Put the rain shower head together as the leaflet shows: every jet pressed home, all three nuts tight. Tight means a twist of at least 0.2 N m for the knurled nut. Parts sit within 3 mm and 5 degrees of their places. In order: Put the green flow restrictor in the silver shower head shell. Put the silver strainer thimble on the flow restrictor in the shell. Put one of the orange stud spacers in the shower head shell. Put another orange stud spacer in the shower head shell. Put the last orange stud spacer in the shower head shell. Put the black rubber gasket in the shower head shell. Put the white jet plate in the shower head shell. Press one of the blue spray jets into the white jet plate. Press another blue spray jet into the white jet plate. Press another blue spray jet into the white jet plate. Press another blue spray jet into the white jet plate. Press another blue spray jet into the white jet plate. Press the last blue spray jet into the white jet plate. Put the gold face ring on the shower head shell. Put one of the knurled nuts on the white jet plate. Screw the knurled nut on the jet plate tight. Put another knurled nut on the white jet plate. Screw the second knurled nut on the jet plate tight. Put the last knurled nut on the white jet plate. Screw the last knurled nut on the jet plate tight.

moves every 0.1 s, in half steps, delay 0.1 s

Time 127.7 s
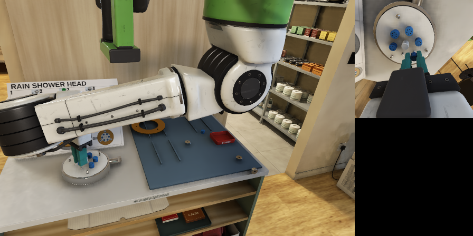C528 R424637414500600500582500442018e441553337

R500514500
R500514500
R500512500
R500512500
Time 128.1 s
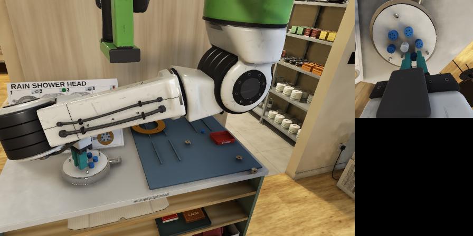C528 R424641414500600500582500442018e442555338

R500512500
hold
R500508500
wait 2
R500500500
R500494500
hold
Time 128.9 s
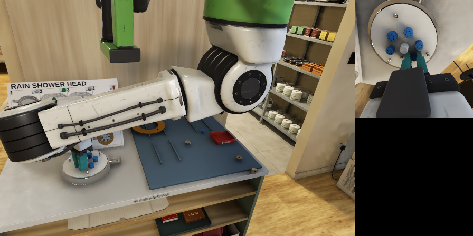C528 R424642414500600500582500442018e442555338

R500494500
hold
hold
hold
R500500500500500500515
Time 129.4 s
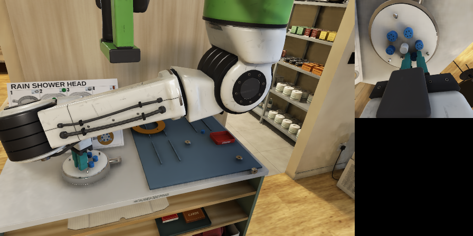C528 R424641414500600500582500442018e442555338

R500502500500500500507
hold
hold
hold
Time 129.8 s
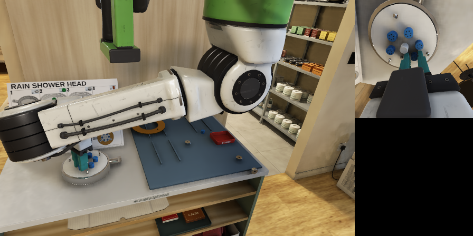C528 R424641414500600500582500442025e442555338

hold
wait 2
R500472500e496480495
R505444503e492462494
R530442519e491466505
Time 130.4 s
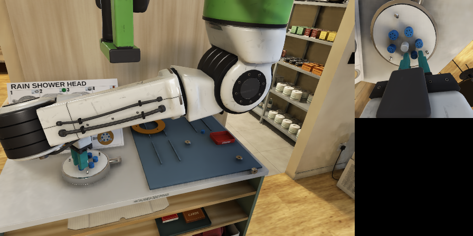C528 R424635414500600500582500442025e441551337

R558458539499502498500e491480524
R576476556500508500500e490490543
R584488562500514500500e491498553
R588496561500518500500e493506562
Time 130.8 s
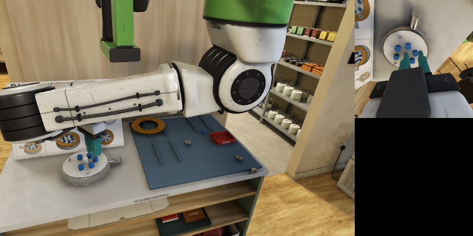C528 R439630425500600500578500438025e439548345

R589498563500520500500e495506568
R589500563500522500500e498508574
R586500563499522498500e502510578
R586500563499520498500e505510578
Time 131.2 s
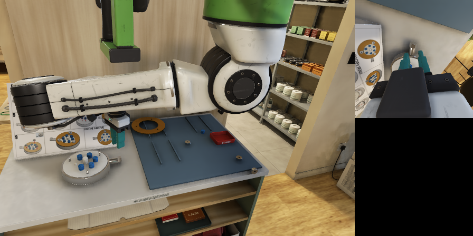C528 R455629436500600500569500428025e438549356

R588498564502520499500e510508584
R589500563502520499500e514508586
R588500561500522500500
R586500563500522500500
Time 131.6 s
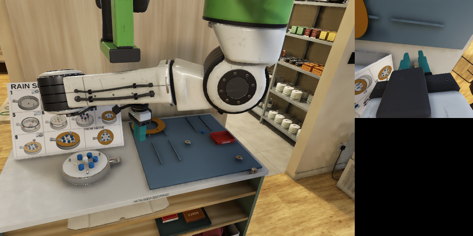C528 R476629452500600499556499417025e441552379

R586498563500520500500
R586498563500520500500e536506590
R588500561503520500500e541502589
R589500563503522500500e546502587
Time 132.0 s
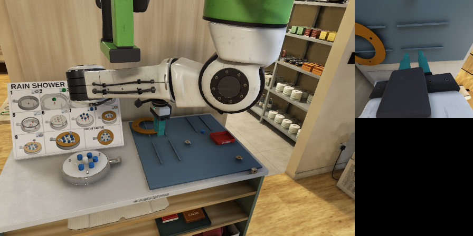C528 R494629465500600500543500410025e449553398

R586498563500522500500e552506584
R586498563500520500500e559502586
R588500561502520499500e562502581
R588498564502520499500
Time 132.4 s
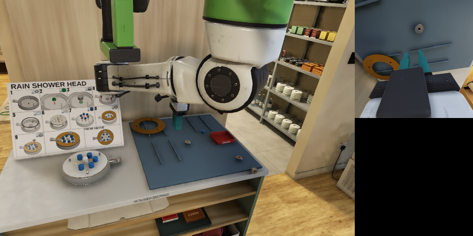C528 R513629479500600500528500404025e461554417

R586500563500520500500
R586504563501520502500
R585508561503520500500e582502564
R581518557502516499500e583504555
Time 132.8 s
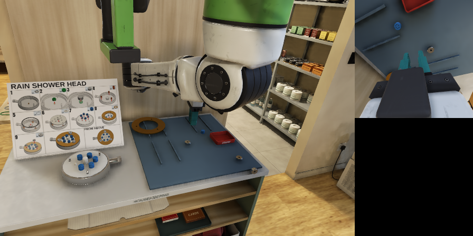C528 R531630492500600500513500401025e478555432

R570526550502510499500
R549536535
R527538519
R509526508
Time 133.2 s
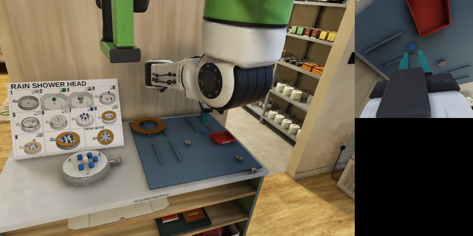C528 R542637500500600500509500400025e491559438

hold
hold
hold
R498520501500500500509
